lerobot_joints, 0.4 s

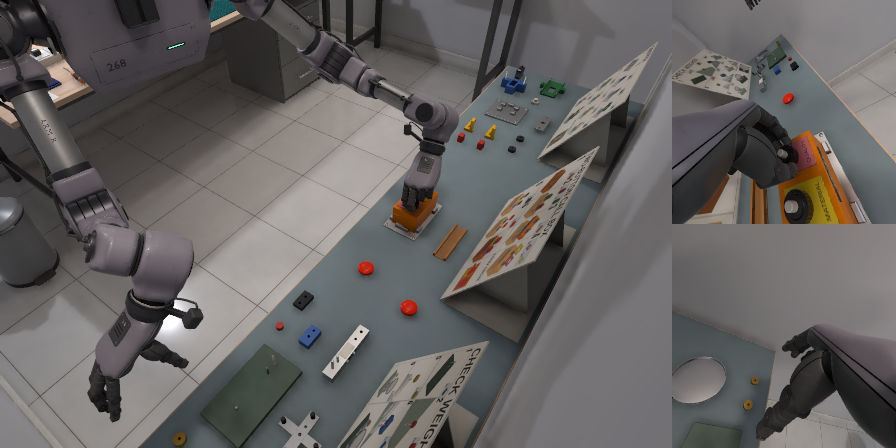R joints 28 1 97 140 111 -111, 562 -289 1039, 11 -1 -99, 4 -100 2, 96, tips 15 -12 123, 26 105 124, 5 106 125, -16 106 122, -40 102 103. L joints 5 42 82 77 -77 -76, 423 450 885, 2 1 -100, -40 92 0, 24, tips 15 -28 124, 22 -66 125, 5 -67 126, -12 -43 56, -28 -40 51. Torso joints 576. Base. Camera 988 -228 1720, -55 41 -73, 62 79 -2
{"right_j1.pos": 27.9, "right_j2.pos": 1.2, "right_j3.pos": 97.5, "right_j4.pos": 140.3, "right_j5.pos": 111.1, "right_j6.pos": -110.5, "right_grip.pos": 100, "right_thumb_x.pos": 15.0, "right_thumb_y.pos": -12.0, "right_thumb_z.pos": 123.1, "right_index_x.pos": 25.9, "right_index_y.pos": 105.4, "right_index_z.pos": 124.4, "right_middle_x.pos": 5.0, "right_middle_y.pos": 106.3, "right_middle_z.pos": 125.3, "right_ring_x.pos": -16.1, "right_ring_y.pos": 106.2, "right_ring_z.pos": 121.7, "right_little_x.pos": -39.7, "right_little_y.pos": 102.0, "right_little_z.pos": 103.2, "left_j1.pos": 4.8, "left_j2.pos": 41.7, "left_j3.pos": 82.2, "left_j4.pos": 77.2, "left_j5.pos": -77.4, "left_j6.pos": -76.4, "left_grip.pos": 25, "left_thumb_x.pos": 14.7, "left_thumb_y.pos": -27.5, "left_thumb_z.pos": 124.2, "left_index_x.pos": 22.2, "left_index_y.pos": -66.2, "left_index_z.pos": 125.3, "left_middle_x.pos": 5.0, "left_middle_y.pos": -66.9, "left_middle_z.pos": 125.6, "left_ring_x.pos": -11.8, "left_ring_y.pos": -43.0, "left_ring_z.pos": 55.8, "left_little_x.pos": -27.7, "left_little_y.pos": -39.9, "left_little_z.pos": 51.2, "t1.pos": 575.8, "forward.pos": 0.0, "left.pos": 0.0, "turn_left.pos": 0.0}

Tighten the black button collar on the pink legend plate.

{"right_j1.pos": 27.9, "right_j2.pos": 1.2, "right_j3.pos": 97.5, "right_j4.pos": 140.4, "right_j5.pos": 111.1, "right_j6.pos": -110.5, "right_grip.pos": 100, "right_thumb_x.pos": 15.0, "right_thumb_y.pos": -12.0, "right_thumb_z.pos": 123.1, "right_index_x.pos": 25.9, "right_index_y.pos": 105.4, "right_index_z.pos": 124.4, "right_middle_x.pos": 5.0, "right_middle_y.pos": 106.3, "right_middle_z.pos": 125.3, "right_ring_x.pos": -16.1, "right_ring_y.pos": 106.2, "right_ring_z.pos": 121.8, "right_little_x.pos": -39.7, "right_little_y.pos": 102.0, "right_little_z.pos": 103.2, "left_j1.pos": 22.7, "left_j2.pos": 32.9, "left_j3.pos": 63.2, "left_j4.pos": 64.3, "left_j5.pos": -105.9, "left_j6.pos": -113.4, "left_grip.pos": 24, "left_thumb_x.pos": 14.7, "left_thumb_y.pos": -26.5, "left_thumb_z.pos": 124.2, "left_index_x.pos": 22.2, "left_index_y.pos": -67.1, "left_index_z.pos": 125.2, "left_middle_x.pos": 5.0, "left_middle_y.pos": -66.8, "left_middle_z.pos": 125.6, "left_ring_x.pos": -11.6, "left_ring_y.pos": -42.4, "left_ring_z.pos": 56.1, "left_little_x.pos": -27.3, "left_little_y.pos": -39.5, "left_little_z.pos": 51.4, "t1.pos": 575.8, "forward.pos": 0.0, "left.pos": 0.1, "turn_left.pos": 0.0}
